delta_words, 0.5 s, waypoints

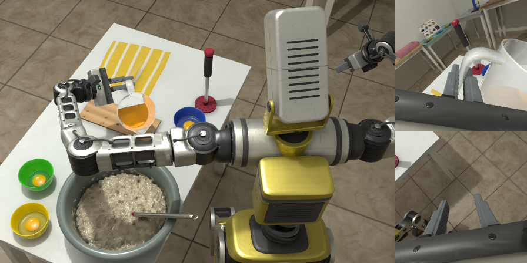R 513 1147 1132, -31 85 42, 81 0 58, 44. L -180 1158 1055, 88 18 44, 24 63 -74, 9. Base. Camera 1403, 2 80 60, 100 -3 0

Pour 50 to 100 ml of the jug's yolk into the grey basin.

R right 0 L left 38 up 50 near 99 tipaway 4 cw 2 tipleft 1 close 9 B500500500
